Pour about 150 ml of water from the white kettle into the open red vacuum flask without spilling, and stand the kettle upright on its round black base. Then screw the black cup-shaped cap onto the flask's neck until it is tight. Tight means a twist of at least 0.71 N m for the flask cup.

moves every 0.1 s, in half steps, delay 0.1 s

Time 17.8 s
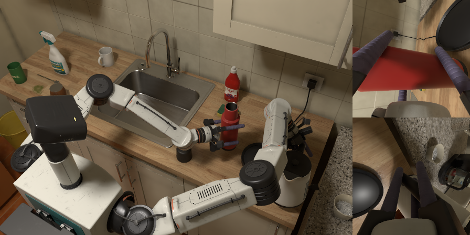C547 R617796460551580470583445495035e549723387 L552788493594517530501585447103e409730504

R449458532495490504500 L445482442
R439450543499486502500 L438486436
R433444551500484500500 L437490435501500498500
R428442555501482503500e492488507 L438496436
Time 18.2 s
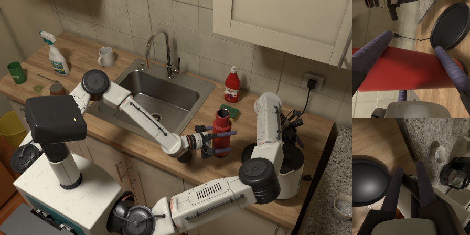C547 R606788468555581479582443499035e548718387 L541786480594517530501585448103e407724504

R426440560501480503500e492488511 L440498437
R426442563502482501500e485480519 L449500446
R427440566502480501500e481476524 L460500459
R428442569502480501500e481476528 L478498477
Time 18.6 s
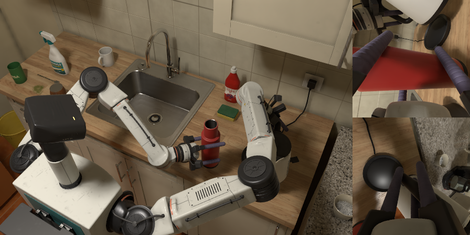C547 R591777483559581495581442506035e547716388 L529786468594517530501585448103e408720503

R429442571502480501500e482480529 L490496493
R433442573504478502500e482482531
R434444574504478502500e479482532
R433442573504478500500e480484535
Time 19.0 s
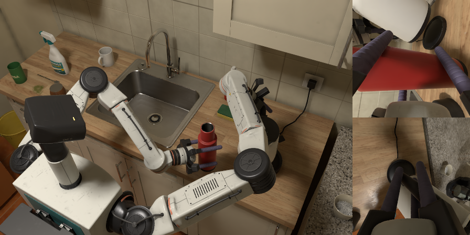C547 R577767499559580513579440513035e544713393 L528787467594517530501585448103e408720502

R428442569504478500500e481484533
R424444564504478502500e480484530
R422444559504480502500e480486530
R416444553502480501500e479484527
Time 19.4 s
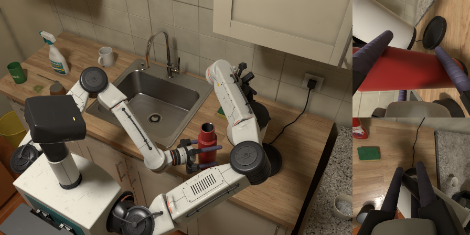C547 R562756515555578531576439520035e542711398 L528786467594517530501585448103e408720502

R412446547503480499500e481484524
R407446540504480502500e481482519
R405446534504482502500e480482521
R403446531502482501500e479484523
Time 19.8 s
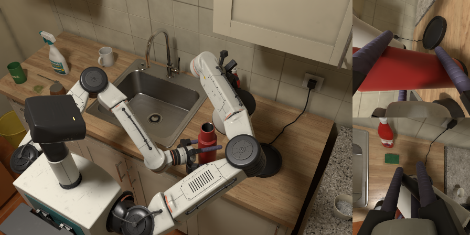C547 R543746526547575546574438525035e539708402 L528786467594517530501585448103e408720502

R399446529504482502500e480484521
R403446522505484503500e483484516
R409446514506484501500e486488513
R420448501508488502500e492490503
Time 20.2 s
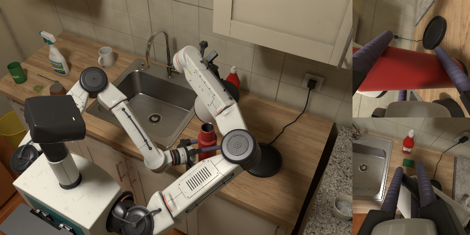C547 R523736532538571559573437529035e536706405 L528786467594517530502585448103e408720502

R429450490510492503500e499492493
R439450475512494504500e506494480
R448452466512496506500e510496472
R456454459514500507500e515500467
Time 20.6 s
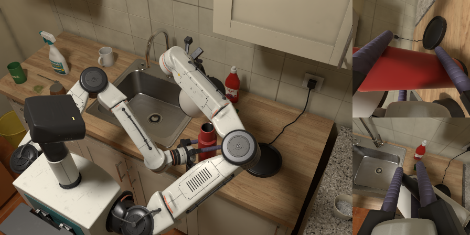C547 R508727530531564571574437524035e538706401 L528786467594517530501585448103e408721502

R461458457515502506500e515500467
R469466464510500503500e511500474
R477474475504500502500e507500483
R487482486e502496492
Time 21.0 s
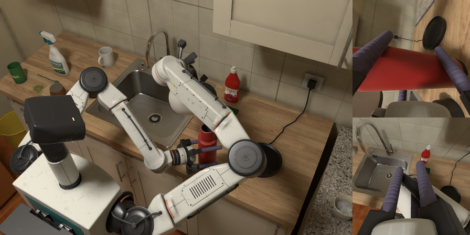C547 R501720522527555579578439516035e541707395 L528786466594517530501585448103e408721502

R492490494e502498496
R496492495496500498500e503500499
R494492495499500497500e501498498
R494492495
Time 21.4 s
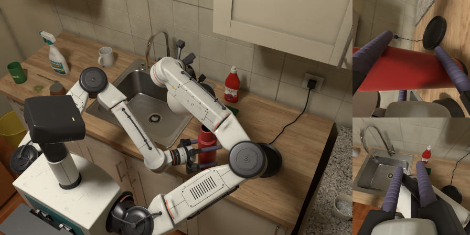C547 R501719522527554580578439515035e541707395 L528786467594517530501585448103e408720502

R494492495496502495500
R494492495496500495500
hold
hold
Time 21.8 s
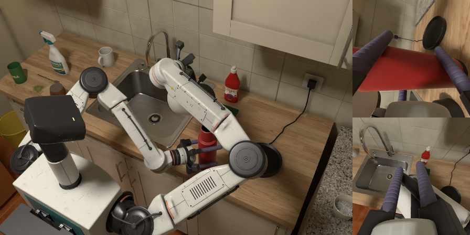C547 R501719522528553580577437515035e541706395 L528786467594517530502585448103e408720502

R496492495496500498500
hold
L496496495
L497496496
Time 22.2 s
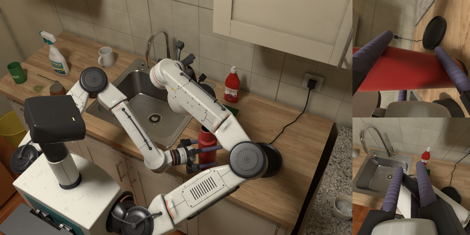C547 R501720522528553580577437514035e541707395 L528786467594517530501585448103e408720502

R494492495497500496500 L497496496
hold
hold
hold
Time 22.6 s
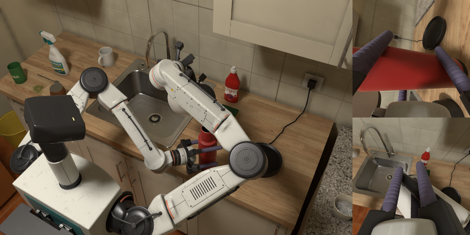C547 R501720522529552580576436514035e541706395 L528786466594517530501585448103e408721502

R495488493500500500500
R495486488504500500500
R498482483506500501500
R501476480507500504500
